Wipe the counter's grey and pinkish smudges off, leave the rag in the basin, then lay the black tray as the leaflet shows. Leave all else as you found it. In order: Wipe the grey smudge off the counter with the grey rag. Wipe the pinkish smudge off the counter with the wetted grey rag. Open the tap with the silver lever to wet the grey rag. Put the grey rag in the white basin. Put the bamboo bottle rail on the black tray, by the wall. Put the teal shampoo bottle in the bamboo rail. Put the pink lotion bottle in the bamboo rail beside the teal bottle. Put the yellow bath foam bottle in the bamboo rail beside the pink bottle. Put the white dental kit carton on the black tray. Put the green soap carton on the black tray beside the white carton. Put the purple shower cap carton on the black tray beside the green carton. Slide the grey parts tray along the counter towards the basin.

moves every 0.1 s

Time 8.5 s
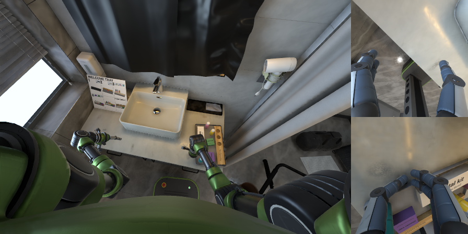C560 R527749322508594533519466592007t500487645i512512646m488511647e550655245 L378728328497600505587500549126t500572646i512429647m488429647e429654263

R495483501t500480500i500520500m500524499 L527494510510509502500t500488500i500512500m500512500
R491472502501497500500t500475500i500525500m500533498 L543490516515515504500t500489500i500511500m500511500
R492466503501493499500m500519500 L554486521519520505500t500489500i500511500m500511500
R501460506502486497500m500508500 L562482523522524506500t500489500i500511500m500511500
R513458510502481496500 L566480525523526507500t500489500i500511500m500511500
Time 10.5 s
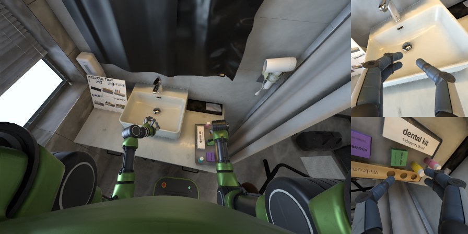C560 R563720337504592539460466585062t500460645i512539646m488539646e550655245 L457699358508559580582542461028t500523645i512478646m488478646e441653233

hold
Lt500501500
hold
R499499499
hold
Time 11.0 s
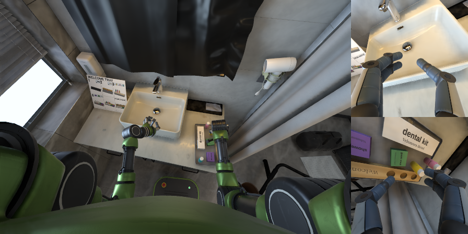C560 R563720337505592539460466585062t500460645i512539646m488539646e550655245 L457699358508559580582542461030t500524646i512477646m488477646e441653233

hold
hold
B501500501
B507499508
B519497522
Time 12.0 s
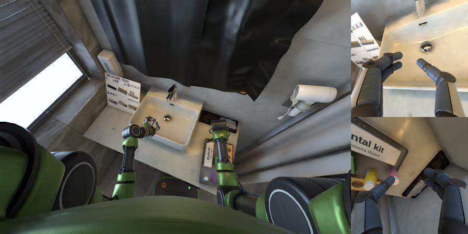C561 R563721337504592539460466585062t500460645i512539646m488539646e549655239 L456699357508559580582542461030t500524646i512477646m488477646e440653230

B541496546
B530497534
B515498518
hold
hold
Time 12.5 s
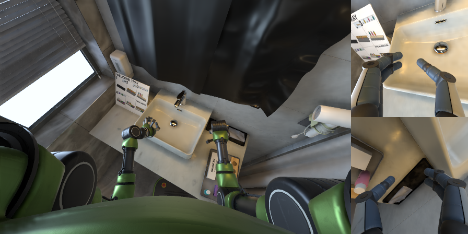C561 R563720336505592539460466585062t500460645i512539646m488539646e551655242 L456699356508559580582542461030t500524646i512477646m488477646e442652231

hold
hold
hold
hold
hold
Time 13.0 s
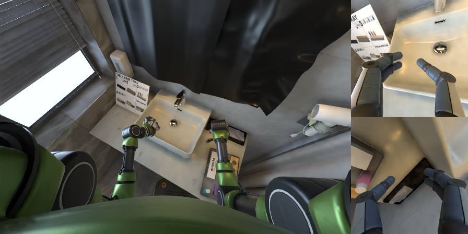C560 R563720337505592539460466585062t500460645i512539646m488539646e550655244 L456699357508559580582542461030t500524646i512477646m488477646e441653233

hold
hold
hold
hold
R501500500 L501499501500501501500
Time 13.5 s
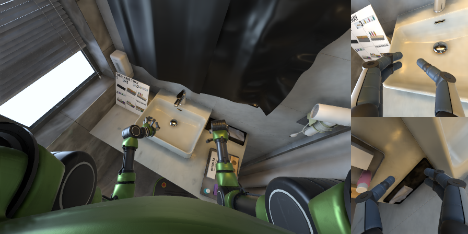C560 R563720338505592539460466585062t500460645i512539646m488539646e550655245 L456699358508559580582542461030t500524646i512477646m488477646e441653234

R509500501500498499500 L507494504500505504500
R518500501499496497500 L515486508501511507500
R529500502499493495500 L524478513501518512500
R537500502499492494500 L530473517502524515500
R544502503499490493500 L534471520504528517500
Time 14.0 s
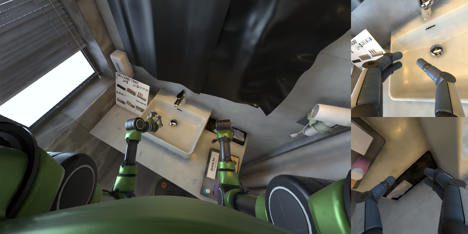C560 R574720339506592539451469582062t500460645i512539646m488539646e551655246 L465692362517560578564554445030t500524646i512477646m488477646e440654241

R550503504498488492500 L534471523505531518500
R553503505498486491500 L533473524507532517500
R555503506498485490500 L532474524509532516500
R555504507498484490500 L529477524512532515500
R555506507498483489500 L527480524514532514500
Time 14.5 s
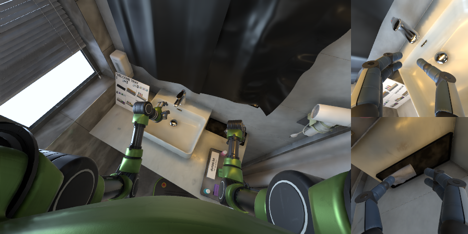C560 R597722341509592537431479569062t500460645i512539646m488539646e553654250 L480680373539556573517573434030t500524646i512477646m488477646e441655259

R552508508498482489500 L523484524516532512500
R547511508498481489500 L520487524517531510500
R535512509499481490500 L516491523518528508500
R524514508500483491500 L512495520517525506500
R512514508500488493500 L508498516515519504500
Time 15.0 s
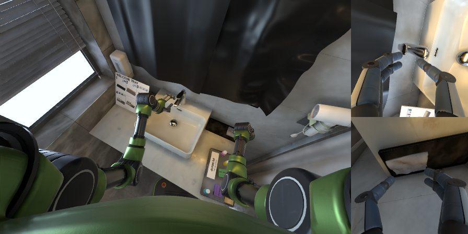C560 R614728345512592538413491548062t500460645i512539646m488539646e556654256 L488676383562546563481588456030t500524646i512477646m488477646e443653271

R506514506500493496500 L505499511512514502500
R501509503 L502499506508508501500
R500504501
hold
hold
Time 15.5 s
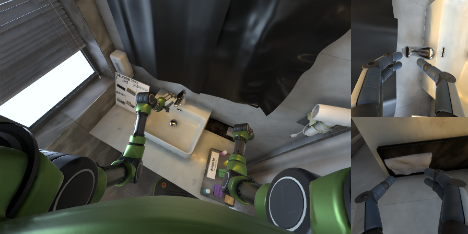C560 R615731347512591539411493544062t500460645i512539646m488539646e557653258 L489676386568541561476591466030t500524646i512477646m488477646e443653273

R500508503501500500500
R501517507
R502526511 L500500499
R503529512
R503527511
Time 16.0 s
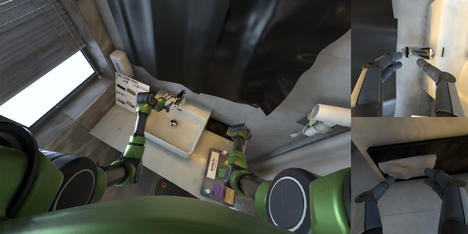C560 R616740351512591539411493544062t500460645i512539646m488539646e560652264 L490676386568541561476591466030t500524646i512477646m488477646e443653273

R503523509
R502519507
R502516506
R501511504
hold
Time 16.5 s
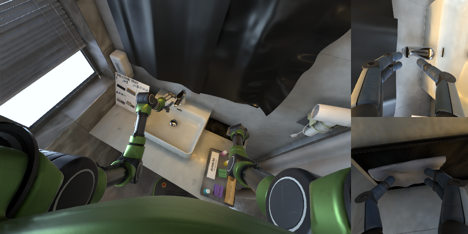C560 R617748354512591539411493544062t500460645i512539646m488539646e564648274 L490676385568541561476591466030t500524646i512477646m488477646e443653273

hold
hold
Rt500504500i500496500m500496500
Rt500505500i500495500m500495500
Rt500505500i500495500m500495500
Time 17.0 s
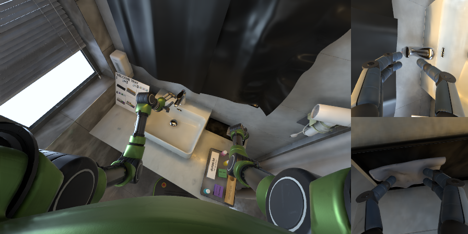C560 R617748354512591539411493544055t500463645i512535646m488536646e565648274 L490676385568541561476591466030t500524646i512477646m488477646e443653273

R499500499t500505500i500495500m500495500
Rt500505500i500495500m500495500
Rt500505500i500495500m500495500
Rt500505500i500495500m500495500
R500500499t500505500i500495500m500495500
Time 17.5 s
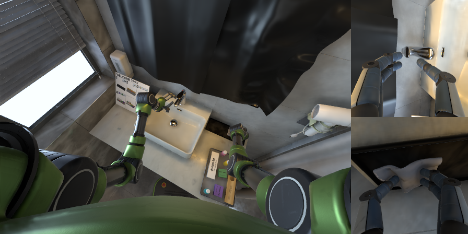C560 R617748354512591539411493544042t500470645i512529647m488529646e565648274 L490676385568541561476591466030t500524646i512477646m488477646e443653273

Rt500505500i500495500m500495500
Rt500505500i500495500m500495500
Rt500505500i500495500m500496500
Rt500505500i500495500m500496500
Rt500505500i500495500m500496500
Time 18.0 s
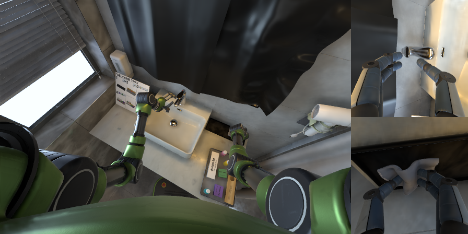C560 R617748354512591539411493544029t500477645i512524646m488522646e565648275 L490676385568541561476591466030t500524646i512477646m488477646e443653273

R500501499t500505500i500495500m500496500
Rt500505500i500495500m500496500
R500500499t500505500i500495500m500496500
Rt500505500m500496500
Rt500505500i500496500m500496500
